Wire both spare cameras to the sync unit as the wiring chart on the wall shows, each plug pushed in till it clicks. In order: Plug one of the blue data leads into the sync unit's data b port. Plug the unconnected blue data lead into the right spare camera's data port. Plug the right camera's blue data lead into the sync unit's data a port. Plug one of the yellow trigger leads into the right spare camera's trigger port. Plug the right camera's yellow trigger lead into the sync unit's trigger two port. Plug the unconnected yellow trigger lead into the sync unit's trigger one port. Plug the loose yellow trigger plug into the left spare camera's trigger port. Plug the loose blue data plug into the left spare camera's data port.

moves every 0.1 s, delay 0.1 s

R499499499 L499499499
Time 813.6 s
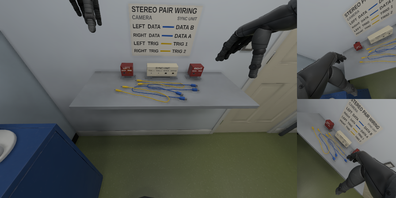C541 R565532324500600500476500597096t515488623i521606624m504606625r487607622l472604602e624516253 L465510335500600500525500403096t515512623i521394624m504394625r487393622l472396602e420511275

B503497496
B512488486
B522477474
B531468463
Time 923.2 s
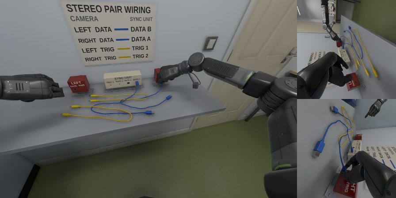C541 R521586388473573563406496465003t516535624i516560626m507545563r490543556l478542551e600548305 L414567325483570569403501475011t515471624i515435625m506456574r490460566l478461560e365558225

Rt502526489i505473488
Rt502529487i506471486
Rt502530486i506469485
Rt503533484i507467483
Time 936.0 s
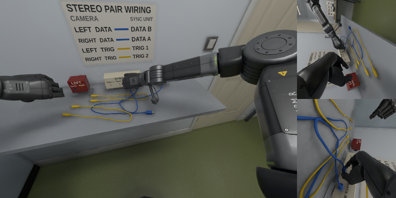C541 R476586373479562575403498475004t516534623i516560625m507545563r490544555l478542551e572523311 L414567324483571569403502475011t515471624i515435625m506456574r490460566l478461560e365558224

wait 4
Rt500510497i502489496
R500498499500499500500
R499498500501498499500
R498497501501498498500
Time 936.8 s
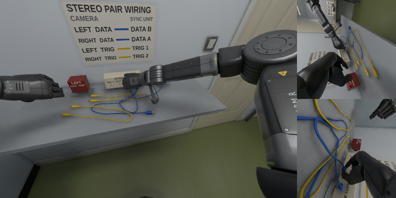C541 R476586373478562575403498474004t516533624i516559625m507545563r490544555l478542551e571521310 L414567324483571569403501475011t515471624i515435625m506456574r490460566l478461560e365558224

R498498501501497498500
R498497501
hold
hold
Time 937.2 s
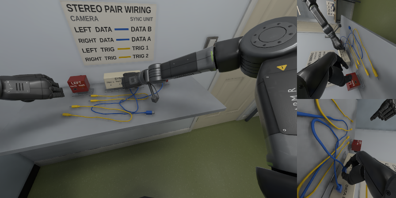C541 R475586374477562575404500471004t515533624i516559625m507545563r490544555l478542551e566517309 L414567324483570569403502475011t515471624i515435625m506456574r490460566l478461560e365558225

hold
hold
hold
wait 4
R502500500499502500500
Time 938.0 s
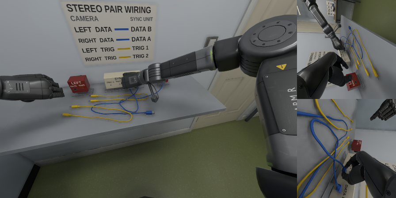C541 R475586373477562575404500471004t515533624i516559625m507545563r490544555l478542551e566517309 L414567324483571569403502475011t515471624i515435625m506456574r490460566l478461560e365558224

R503500500498503501500
R502499500498503501500
R502499499
hold
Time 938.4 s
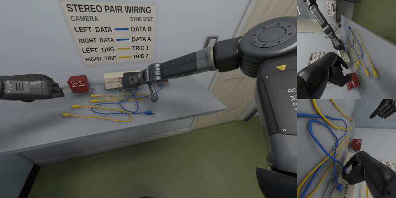C541 R475586374479564574403499474004t515533624i516559625m507545563r490544555l478542551e567517309 L414567324483571569403502475011t515471624i515435625m506456574r490460566l478461560e365558224

hold
hold
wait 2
R500499500500501502500
R500498501
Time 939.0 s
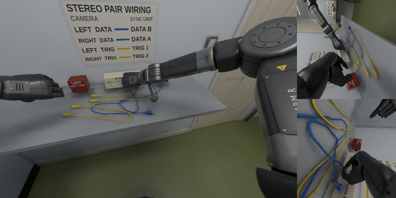C541 R475586374479563574403498475004t515533624i516559625m507545563r490544555l478542551e568519310 L414567324483570569403502475011t515471624i515435625m506456574r490460566l478461560e365558225

R501498502499501502500
R500498502
R500499502
R500499502
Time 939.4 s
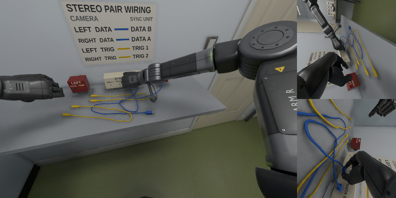C541 R475586375479564574403496475004t515533624i516559625m507545563r490544555l478542551e567519310 L414567324483570569403502475011t515471624i515435625m506456574r490460566l478461560e365558224

R500498502
R500499502
R501499502
R501499503t501514495i502488496
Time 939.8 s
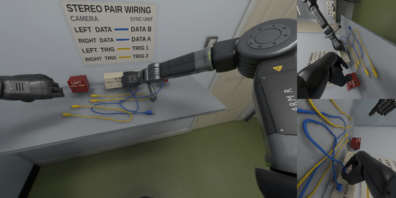C541 R474586376479564574403496475004t516533624i516559625m507545563r490544555l478542551e566518310 L414567324483570569403501475011t515471624i515435625m506456574r490460566l478461560e365558225

Rt501517494i502485494
Rt501520493i503482493
Rt502522491i504479491
Rt502525490i504477490
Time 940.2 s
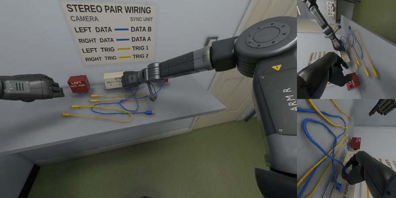C541 R474586376479564574403496475003t517534623i522559625m507545563r490544555l478542551e565517310 L414567325483571569403502475011t515471624i515435625m506456574r490460566l478461560e365558225

R501500500t502526489i502476489
Ri498476488
Rt502530486i503472486
Rt504531486i506472486
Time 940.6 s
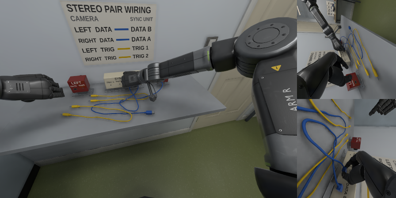C541 R474586376479564574403496475002t515535623i517559625m507545563r490544555l478542551e565518310 L414567325483571569403502475011t515471624i515435625m506456574r490460566l478461560e365558225

R501498501i505471485
R501498503t504530485
R501498505
R501499505
